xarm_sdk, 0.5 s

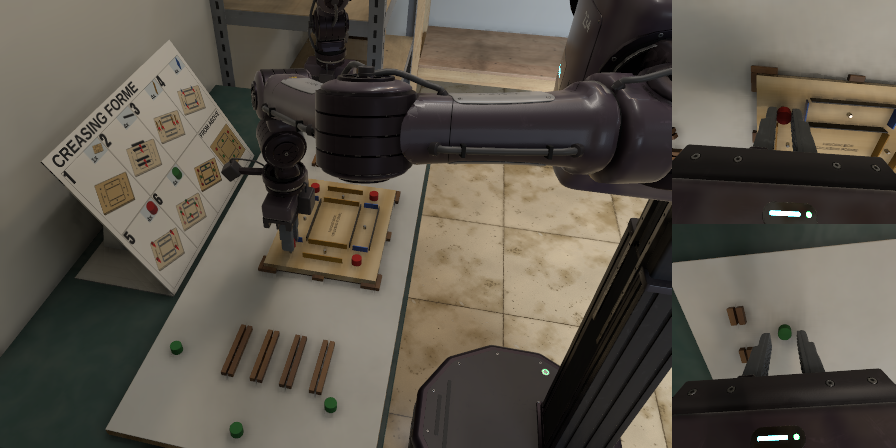R 561 -371 52, 0 0 -100, -100 0 0, 30. L 528 86 62, 0 0 -100, 0 -100 0, 17. Base. Camera 295 738 733, 16 -72 -68, -98 -22 0
right.set_servo_cartesian([560.8, -370.7, 51.6, -179.9, 0.2, -90.2])
right.set_gripper_position(231)
left.set_servo_cartesian([528.4, 85.8, 61.8, -179.9, 0.2, -0.1])
left.set_gripper_position(129)
base.move(0.0, 0.0, 0.0)

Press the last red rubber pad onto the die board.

right.set_servo_cartesian([560.8, -370.7, 51.7, -179.9, 0.1, -90.2])
left.set_servo_cartesian([528.4, 86.3, 56.5, -179.9, 0.2, 0.0])
left.set_gripper_position(1)
base.move(0.0, -0.1, 0.0)
